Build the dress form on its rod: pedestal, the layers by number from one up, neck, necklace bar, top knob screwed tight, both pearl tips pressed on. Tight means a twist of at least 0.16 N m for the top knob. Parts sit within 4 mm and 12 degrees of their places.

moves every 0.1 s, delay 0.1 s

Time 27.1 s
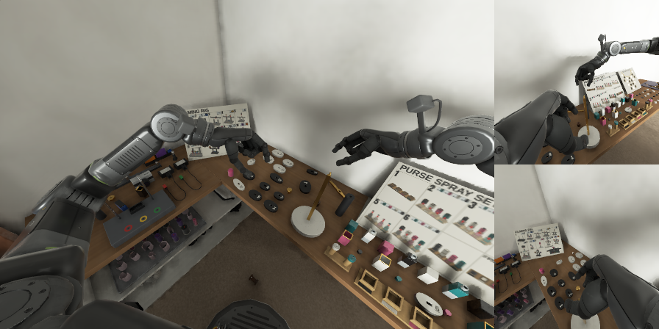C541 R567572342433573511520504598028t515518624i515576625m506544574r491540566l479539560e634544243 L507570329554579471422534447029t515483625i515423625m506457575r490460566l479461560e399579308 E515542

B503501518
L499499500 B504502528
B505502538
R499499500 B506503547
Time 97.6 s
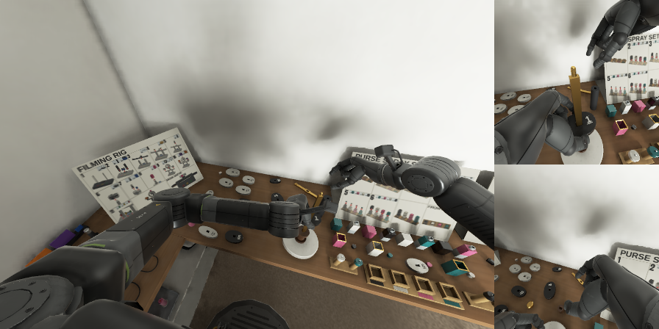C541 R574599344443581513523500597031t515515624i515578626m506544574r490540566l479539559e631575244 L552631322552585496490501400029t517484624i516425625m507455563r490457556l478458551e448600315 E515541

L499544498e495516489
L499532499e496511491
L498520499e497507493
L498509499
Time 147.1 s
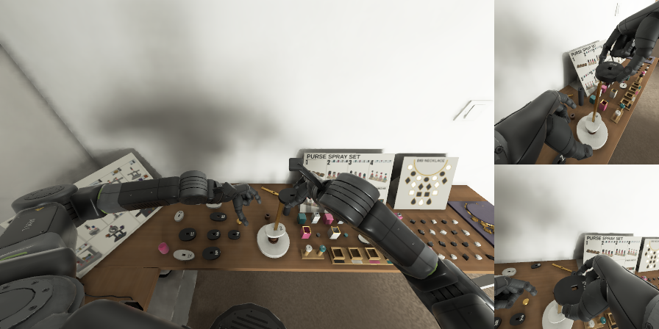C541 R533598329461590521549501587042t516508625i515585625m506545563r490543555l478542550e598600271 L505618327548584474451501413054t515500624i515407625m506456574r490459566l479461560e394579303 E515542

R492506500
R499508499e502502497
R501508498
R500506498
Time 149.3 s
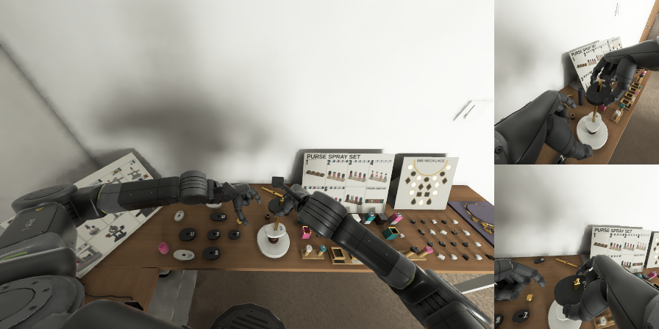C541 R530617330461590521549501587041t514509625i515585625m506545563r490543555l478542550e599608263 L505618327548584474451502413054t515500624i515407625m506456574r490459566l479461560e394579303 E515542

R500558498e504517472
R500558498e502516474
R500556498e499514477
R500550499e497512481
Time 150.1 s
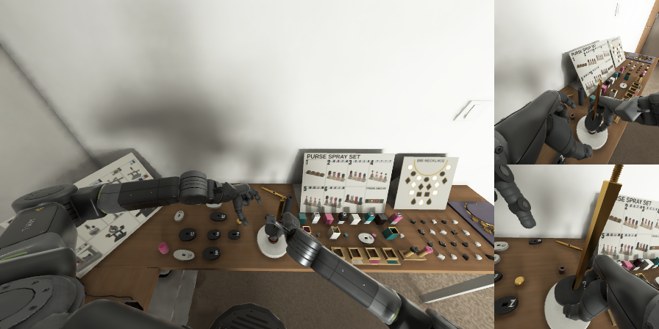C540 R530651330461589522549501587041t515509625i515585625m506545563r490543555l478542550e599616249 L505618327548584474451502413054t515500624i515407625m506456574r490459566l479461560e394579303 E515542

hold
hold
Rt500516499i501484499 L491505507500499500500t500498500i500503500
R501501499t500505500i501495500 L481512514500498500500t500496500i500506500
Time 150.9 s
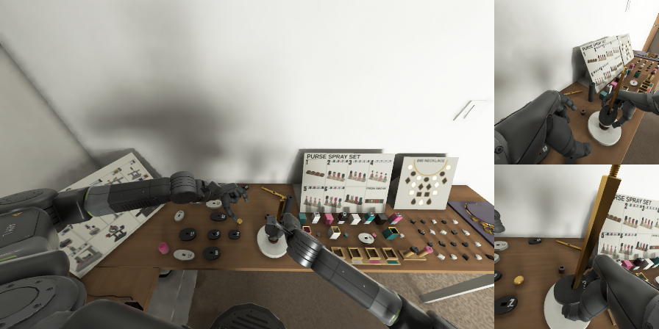C541 R531651329461589521549501587044t516507625i515588625m506545563r490543555l478542550e600616248 L491627337549584476455501411045t515495624i515414625m506456574r490459566l479461560e386575296 E515542

R531475484500496501500t500494500i500505500m500500502r500499501l500499501 L459523528501496501500t500494500i500507500m500500499l500500499
R540472480500492501500t499492500i500507500m500499506r500499502l501497503e546470477 L460523528501496500500t500499500i500501500m500500501
R539465481501486501500m500500506r500498506l500499504e550459478 L461522528500496500500t500495500i500504500m499500500
R533460485501483502500m500500506r500499504l501499503e546454482 L461523529500496500500t500501500i500497500m500500501
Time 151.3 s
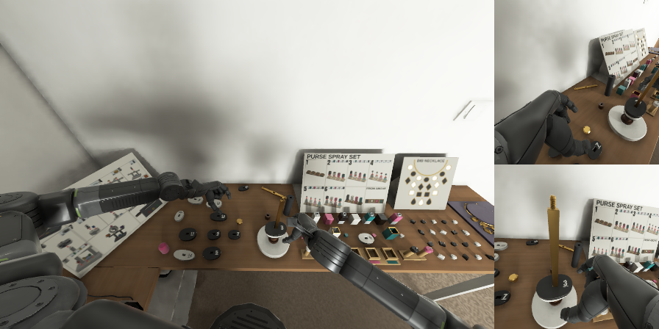C540 R544640322458589518540501592055t515499625i515595625m506544568r490542558l478539553e615606241 L474636349550584479460501408039t515491625i515417625m506456574r490459566l478461559e383572293 E515542

R523463490500484502500m500500505r500499506l501500506 L460523529501496501500l501500500
R516471494500488502500m500499504r500499505 L458525528501496501500t500501500
R508483497500493501500 L458524528500496501500
Rm500500501 L458524528500496500500
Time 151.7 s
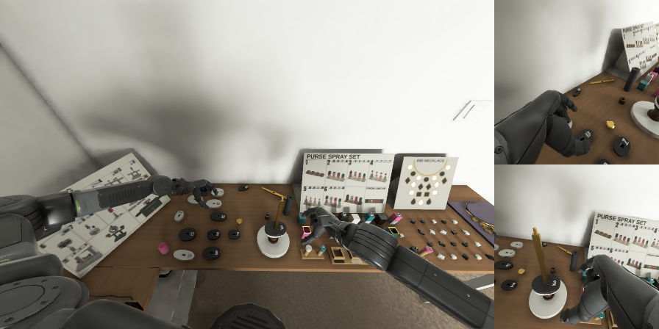C540 R551628319454588510524501597056t515498625i515595625m506543573r490540565l479539559e626593237 L456647362551584482466501406041t515491625i515415625m506456575r490459566l479461559e383574291 E515542

Rm500500501r500500501l500500501 L458523529501496500500
R501499500 L458523529501496501500
L458523529501496501500
L459524529500496501500e517520509
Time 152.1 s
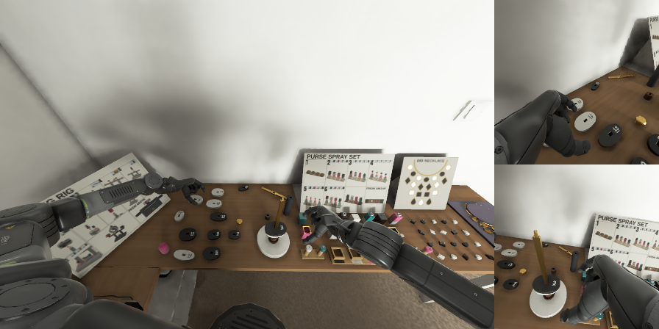C541 R551628319454588510524501597056t515498625i515595625m506543574r490540566l479539560e626593236 L441656373552584485470502405041t515491625i515415625m506456575r490459566l479461559e386583292 E515542

L460524528500496501500e522521514
L463521527501496501500e525519517
L470517521501496501500
L479511515
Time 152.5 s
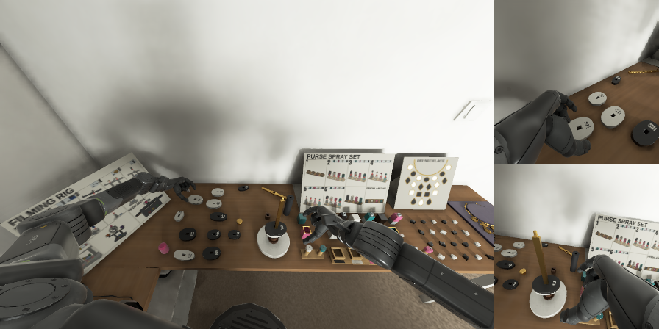C541 R551628319454588510524501597056t515498625i515595625m506543574r490540566l479539560e626593236 L426665384552585488476502403041t515491625i515415625m506456575r490459566l479461559e396590298 E515542

L489505507
L496501502
hold
hold
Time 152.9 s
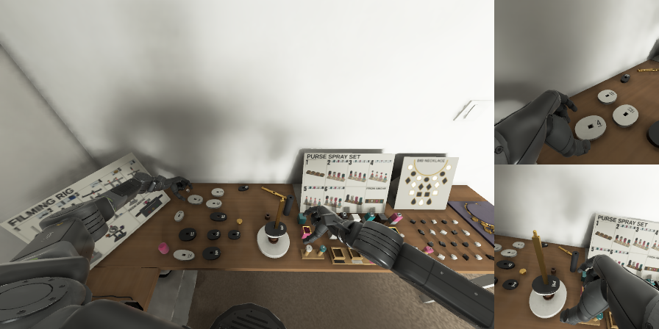C541 R551628319454588510524501597056t515498625i515595625m506543574r490540566l479539560e626593236 L424666385552585489476502403041t515491625i515415625m506456575r490459566l479461559e399592300 E515542

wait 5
L502498499
hold
hold
hold
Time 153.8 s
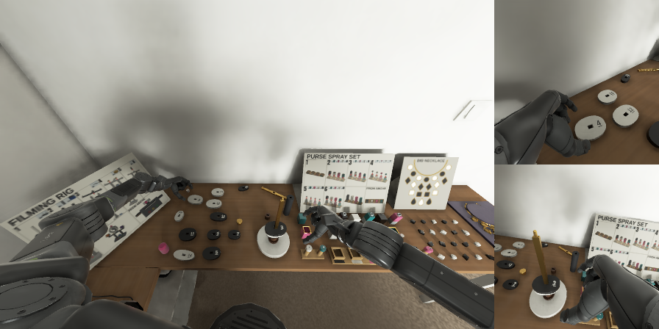C541 R551628319454588510524501597056t515498625i515595625m506543574r490540566l479539560e626593236 L424666385552585489476502403041t515491625i515415625m506456575r490459566l479461559e399592300 E515542

L509505498
L516512496
L520519496
L515521498500499500500
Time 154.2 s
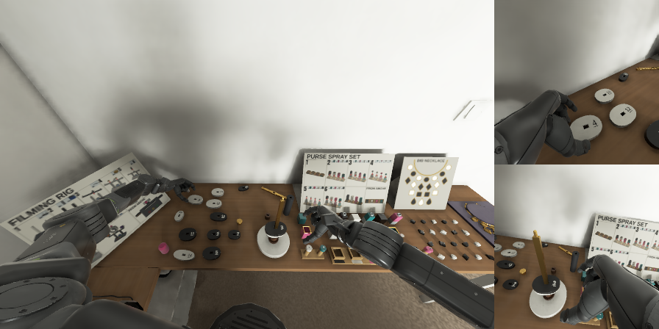C541 R551628319454588510524501597056t515498625i515595625m506543574r490540566l479539560e626593236 L428671385552585489476502403041t515491625i515415625m506456575r490459566l479461559e401594300 E515542

L510521498
L503517499
L500510499
L500503499
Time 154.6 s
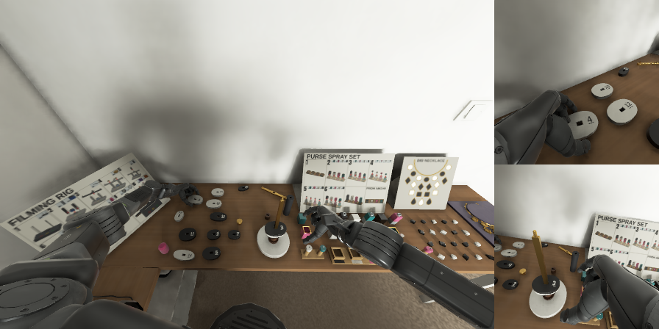C541 R551628319454588510524501597056t515498625i515595625m506543574r490540566l479539560e626593236 L431678384552585489477502403041t515492624i515415625m506456575r490459566l479461559e407599302 E515542

hold
hold
Lt500495500i500505500
hold
L501500499i500505500
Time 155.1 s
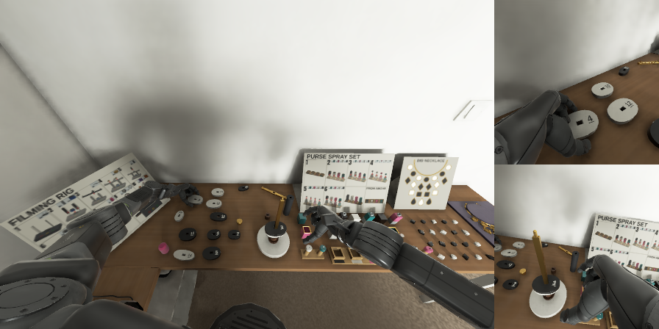C541 R551628319454588510524501597056t515498625i515595625m506543574r490540566l479539560e626593237 L431678384552585489477501403036t516489625i515419625m506456575r490459566l479461559e407599302 E515542

Lt499496500i500505500
Lt499496500
Li500505500
Lm500500499
Lt500488499i501511499m500500497r500500498l500499498
Lt500480497i501518497r500500497l500500497
Lt501479497i502519496m500500497
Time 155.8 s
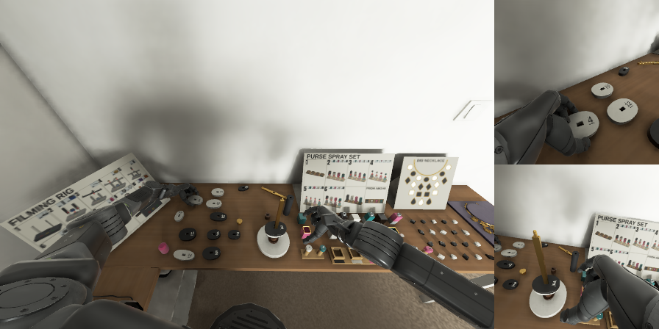C541 R551628319454588510524501597056t515498625i515595625m506543574r490540566l479539560e626593237 L431678384552585489477502403032t516487625i515423626m506456572r490459564l479461557e407599302 E515542

L501493499t500478496i502521495m500500497r500500497l501500498
L503480498i502522495m500500497r500500497l501499498
L508466495500498500500t501478496m500500497l501499498
L516458490500497500500i502521496m500500497r500500497l500500498
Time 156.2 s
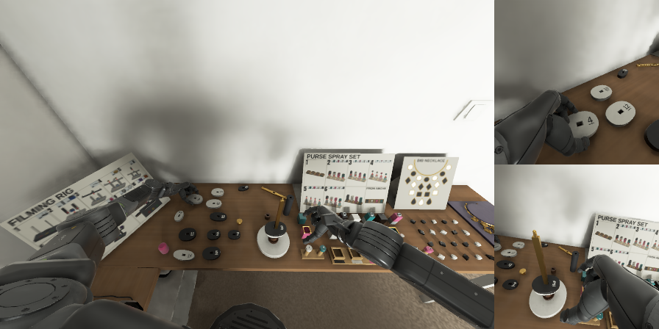C541 R551628319454588510524501597056t515498625i515595625m506543574r490540566l479539560e626593236 L432672384552585489477501403032t515486624i515423625m506456569r490460561l479460555e400595299 E515542

L524455484500496500500e461461486
L531455480500495500500m500500497r500499497l500500498
L533458479500495500500
L533463479500496499500m500500497l500499499
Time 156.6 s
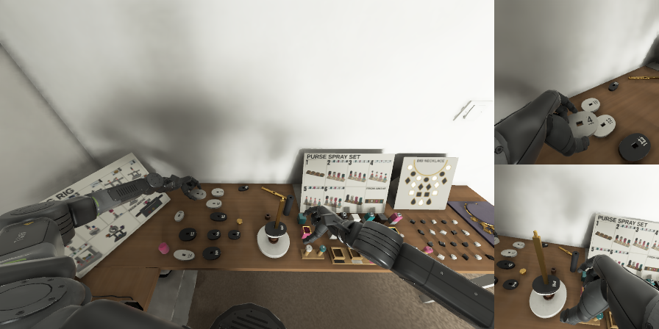C541 R551628319454588510524501597056t515498625i515595625m506543574r490540566l479539560e626593237 L443655377551586493484502401031t515486624i514423625m506456565r491459558l479460552e387579295 E515541

L530468481500497498500m500499498r499499499l500499499
L529471481499497499500e492482497
L530472480499496499500
L531473479499496500500r500499499l500499499
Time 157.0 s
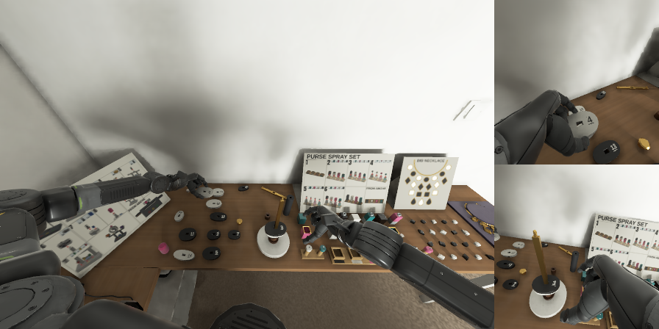C541 R551628319454588510524501597056t515498625i515595625m506543574r490540566l479539560e626593236 L456642368553585495489501401032t515486624i514423625m506455563r490458557l479459551e383570293 E515542

L536471477500496500500
L540469476500495500500
L543468476500494500500
L544468477500495499500
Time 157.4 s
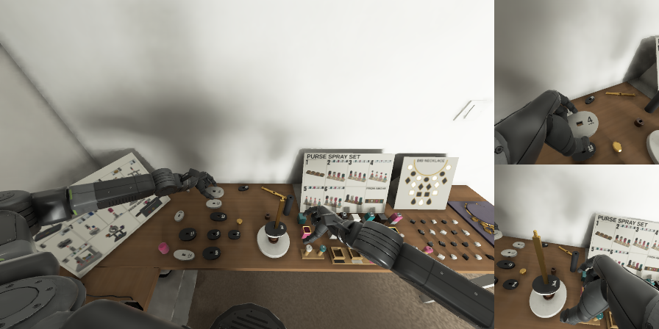C540 R551628319454588510524501597056t515498625i515595625m506543574r490540566l479539560e626593237 L469632361552585498495501400032t515486624i514423625m506455563r490457556l478458551e382571292 E515542

L545468476500495499500
L545468475500495500500
L544468474500495500500
L543468474500496500500e526510526
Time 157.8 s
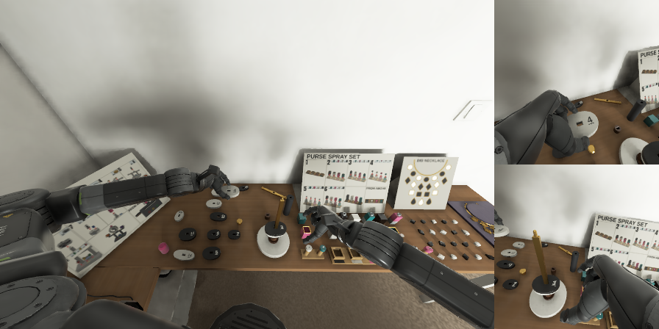C540 R551628319454588510524501597056t515498625i515595625m506543574r490540566l479539560e626593237 L489618350553585503503502400032t515486624i514423625m506455563r490457556l478458551e388576298 E515541

L542467473500495500500e531510529
L541467473500495500500e539509532
L542468472500495500500
L541469473500496500500
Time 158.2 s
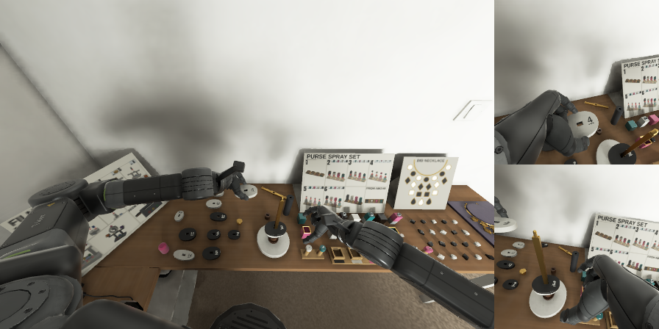C540 R551628319454588510524501597056t515498625i515595625m506543574r490540566l479539560e626593237 L503607340553585506509502400032t515486624i514423625m506455563r490457556l478458551e403580311 E515541

L535472477499497500500
L526477484499497501500e540493524
L515486491e523489516
hold
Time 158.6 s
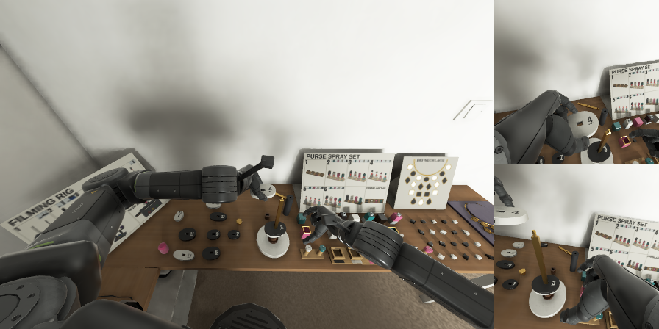C541 R551628319454588510524501597056t515498625i515595625m506543574r490540566l479539560e625593237 L514598333552585508513501401032t515486624i514423625m506455563r490457556l478458551e418579320 E515541

L499499498500500500500
L498499499
hold
hold
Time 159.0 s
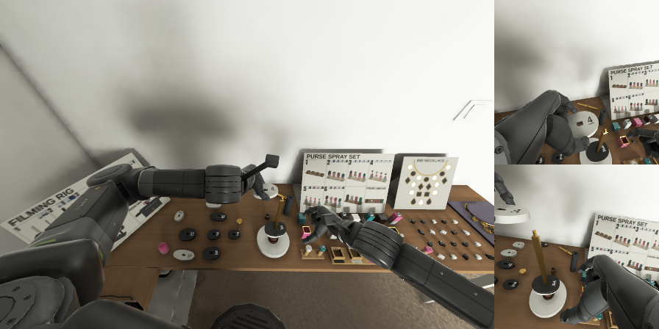C541 R551628319454588510524501597056t515498625i515595625m506543574r490540566l479539560e626593237 L514598333552585508513501401032t515486624i514423625m506455563r490457556l478458551e419579321 E515542

hold
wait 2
L498500500
hold
hold
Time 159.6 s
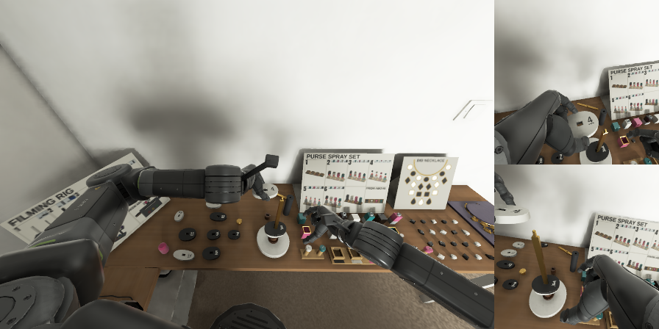C541 R551628319454588510524501597056t515498625i515595625m506543574r490540566l479539560e626593237 L514598334552585508513501401032t515486624i514423625m506455563r490457556l478458551e418579320 E515542

hold
L509499496
L519499494
L527500491500499500500
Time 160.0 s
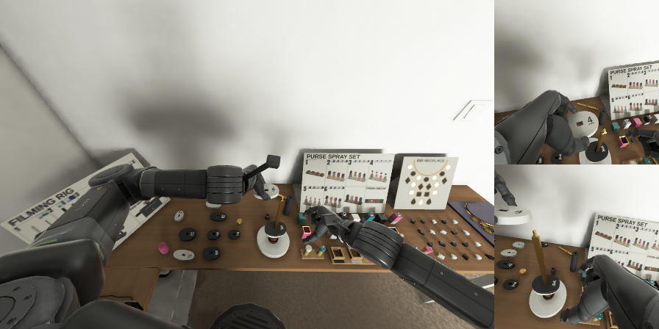C541 R551628319454588510524501597056t515498625i515595625m506543574r490540566l479539560e626593237 L518598332552585508513501401032t515486624i514423625m506455563r490457556l478458551e423580322 E515542

L527501491
L522502492
L515503495
L506506498
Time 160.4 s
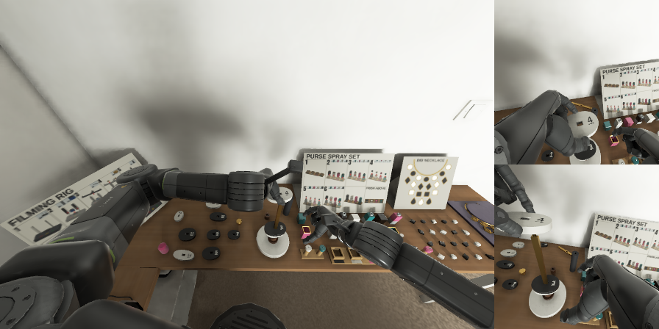C541 R551628319454588510524501597056t515498625i515595625m506543574r490540566l479539560e625593237 L526599330552585509514501401032t515486624i514423625m506455563r490457556l478458551e433582324 E515542

L501508499e500502499
L499509499e497502499
L499507500
hold
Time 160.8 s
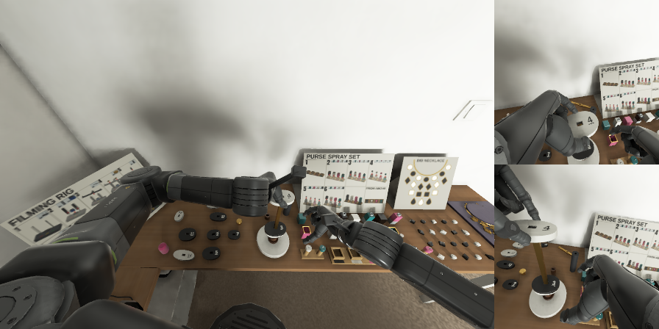C541 R551628319454588510524501597056t515498625i515595625m506543574r490540566l479539560e626593237 L527603330552585508514501401032t515486624i514423625m506455563r490457556l478458551e434583323 E515542

hold
L499499499
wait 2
L500499499
L501499499
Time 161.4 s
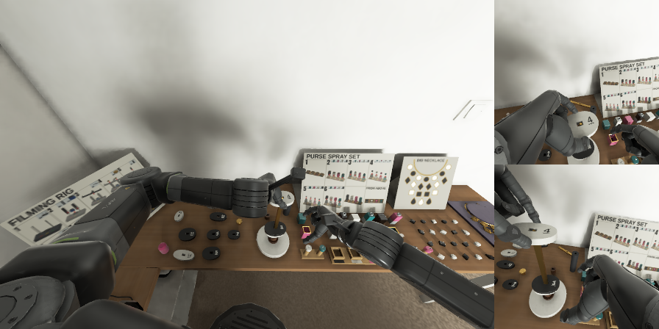C541 R551628319454588510524501597056t515498625i515595625m506543574r490540566l479539560e626593237 L527603330552585509514501401032t515486624i514423625m506455563r490457556l478458551e434583323 E515542

L501500499
hold
L499502499
L499503500
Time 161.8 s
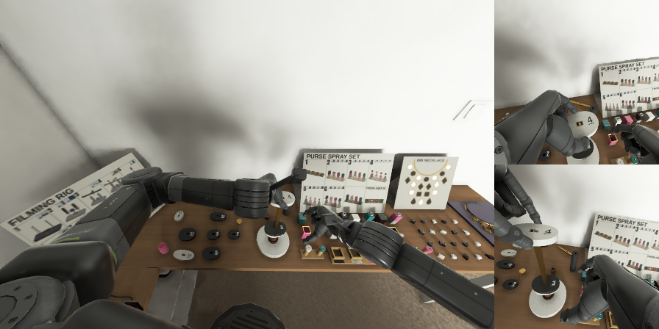C541 R551628319454588510524501597056t515498625i515595625m506543574r490540566l479539560e626593237 L528604330552585508514501401032t515486624i514423625m506455563r490457556l478458551e434584323 E515542

L498506500
L498510499
L498520499
L498531499e493514492
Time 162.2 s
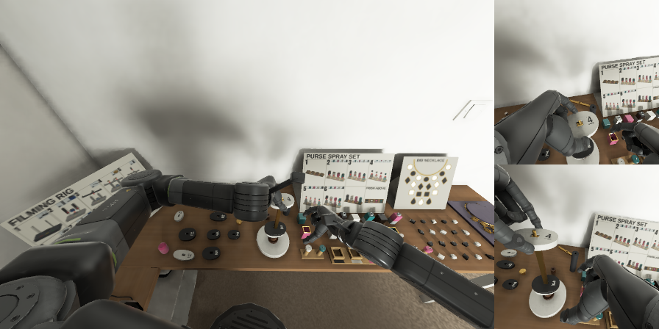C540 R551628319454588510524501597056t515498625i515595625m506543574r490540566l479539560e626593237 L528608330552585509514501401032t516486624i514423625m506455563r490457556l478458551e433586322 E515542

L498543500e491518489
L498552500e491521486
L498556500e492523484
L498556500e494522484
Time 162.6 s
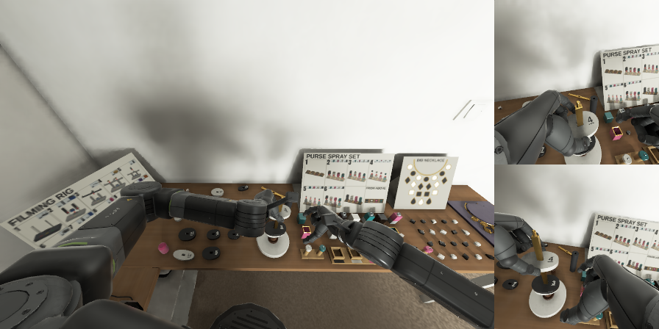C540 R551628319454588510524501597056t515498625i515595625m506543574r490540566l479539560e626593237 L528631330552585508514501401032t516486624i514423625m506455563r490457556l478458551e430594317 E515541

L498552500e496520486
L497546499e497517487
L498534499t500478496e499512490
L499521499e501508494
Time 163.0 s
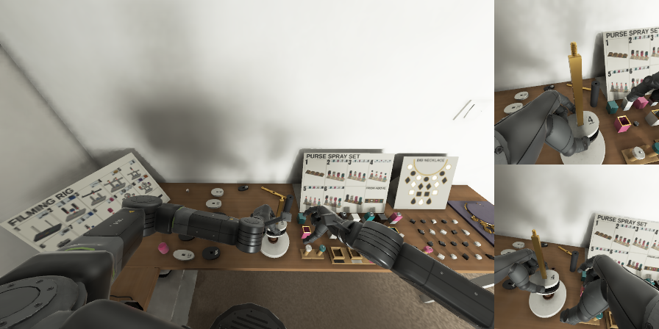C540 R551628319454588510524501597056t515498625i515595625m506543574r490540566l479539560e625593237 L527648330552585508514501401032t516486624i515423625m506455563r490457556l478458551e428601312 E515541

L499510499e501504497
Le501502499
L498501499500499500500
hold
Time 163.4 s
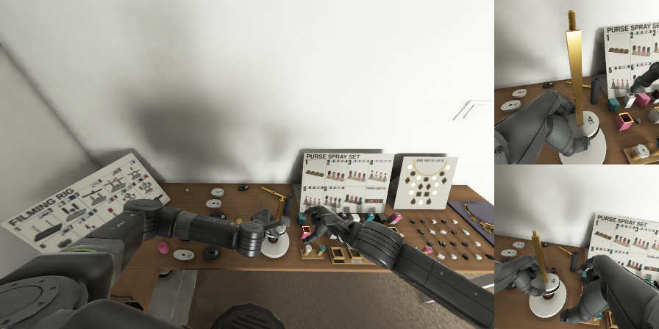C540 R551628319454588510524501597056t515498625i515595625m506543574r490540566l479539560e626593237 L528649330552585509514502401032t516486624i515423625m506455563r490457556l478458551e429602311 E515542

hold
L499501499t499489499i501511499
Lt501500500i500501500
Lt500501500i500499500
Lt500502500i500499500
Lt499502500i500498500
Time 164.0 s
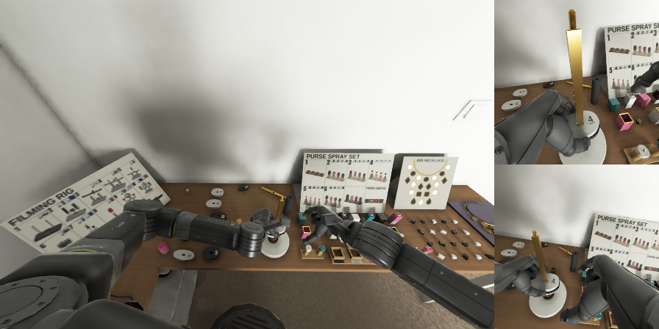C540 R551628319454588510524501597056t515498625i515595625m506543574r490540566l479539560e626593237 L527649330552585509515502401035t517488624i515421626m506455563r490457556l478458551e429602311 E515542

Lt499502500i500498500
Lt499507500i500491500m500501504r500500503l500501503
L500498500t499505500i500492500m500501507r500501504
Li500495500m500501507r500502507l501502506
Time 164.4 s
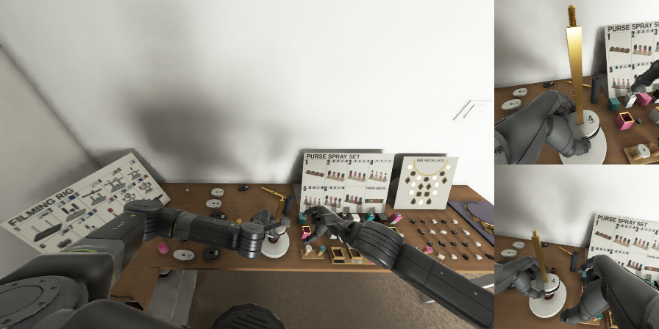C540 R551628319454588510524501597056t515498625i515595625m506543574r490540566l479539560e626593237 L527649330552585509515502401044t515494624i515413626m506456567r490458559l478459553e429602311 E515542

Lm500500506l500501504
Lm500500504r500499503l500500503
Lm500500503r500500502l500500502
L495494499r500500502
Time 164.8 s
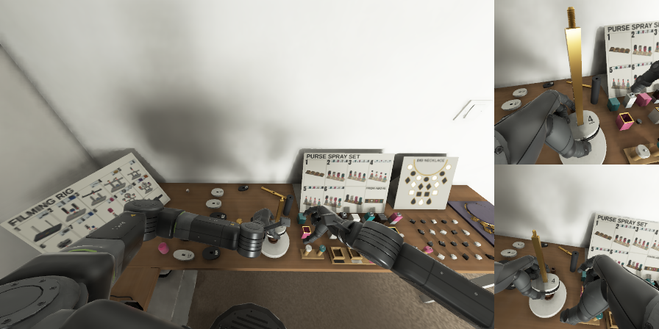C540 R551628319454588510524501597056t515498625i515595625m506543574r490540566l479539560e626593237 L528649330552585509515502401045t515495624i515412626m506457573r490459564l478460558e429602311 E515542

L486486497t500499500r500501502
L471482495l501500501
L455483493500501500500e455481494
L446491491500502500500e445477488
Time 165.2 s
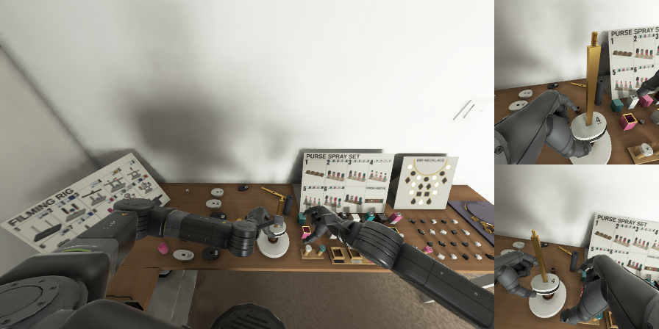C540 R551628319454588510524501597056t515498625i515595625m506543574r490540566l479539560e625593237 L515643328552585509514502401044t515494624i515412626m506457574r490460566l479461559e418598310 E515542

L444499490500504500500e442476481
L443508488500504500500e443477473
L443514488500504500500e445475468
L444519487500504500500e451474466
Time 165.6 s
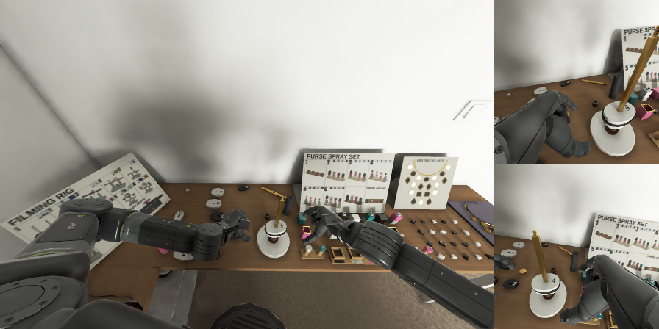C540 R551628319454588510524501597056t515498625i515595625m506543574r490540566l479539560e626593237 L495645324552585507510502400044t515494624i515412626m506457574r490460566l479460559e396589300 E515542

L447524488499504500500e458475466
L448528488499504500500e466477468
L450529489500504500500e472479471
L451529489500504500500e478480475
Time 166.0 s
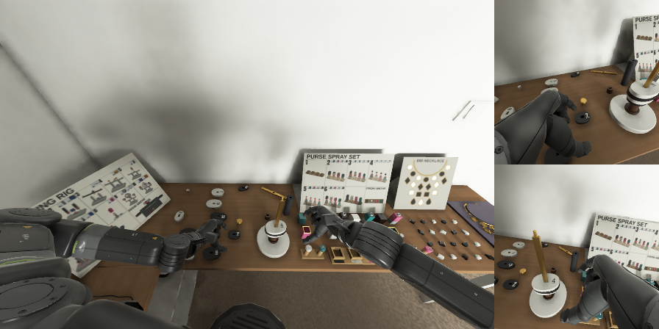C540 R551628319454588510524501597056t515498625i515595625m506543574r490540566l479539560e626593237 L472657319553585503503502400044t515494624i515412626m506457574r490460566l479460559e382579288 E515542

L451527490500503500500
L456522491500503500500
L466516493
L478509496500502500500
